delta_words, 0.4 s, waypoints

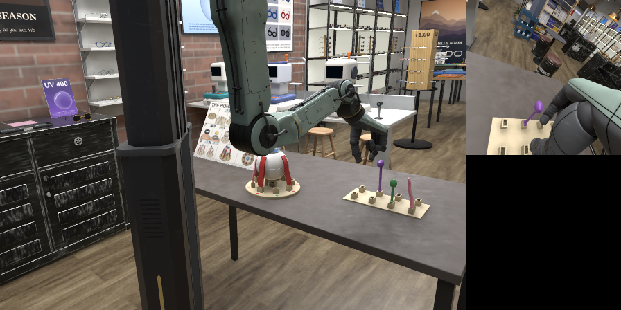R 425 350 1080, 3 100 6, 95 -4 30, 16, tips 19 32 148, 20 80 150, 8 53 90, -13 48 80. Base. Camera 1314, -1 29 96, 100 4 0

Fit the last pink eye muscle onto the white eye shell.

R right 94 down 3 near 81 tipnear 1 ccw 27 tipleft 2 open 1t500500500i500501500m500500500r500500500 B500500500
